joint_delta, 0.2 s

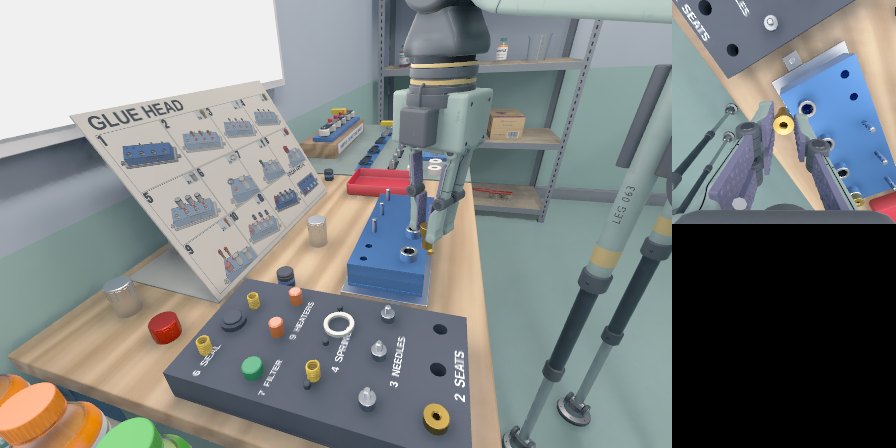R joints -41 113 68 115 -120 -98 -97, 581 -155 88, 0 1 -100, 27 -96 0, 19. Torso joints 587. Base. Camera 828 105 277, -37 -80 -48, -89 45 -6

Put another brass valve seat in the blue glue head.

R572500494510493504416491 T499
